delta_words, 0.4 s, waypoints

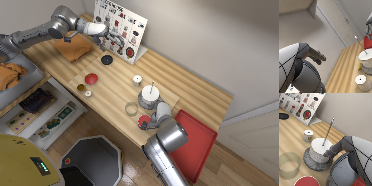R 77 597 181, -27 96 9, 29 -1 96, 92, tips 10 -4 134, 25 103 137, 7 107 135, -11 43 71. L -129 491 500, 46 89 -3, -88 46 6, 104, tips 9 10 133, 26 -112 135, 6 -113 135, -11 -43 72. Base. Camera 1537, 3 90 44, 100 -3 0

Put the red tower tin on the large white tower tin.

R left 15 down 23 near 27 tipnear 1 ccw 10 tipright 2 open 3t500500499i500505497m500500500r501500500 L right 1 away 1 tipaway 0t500500500m500500500r500500501
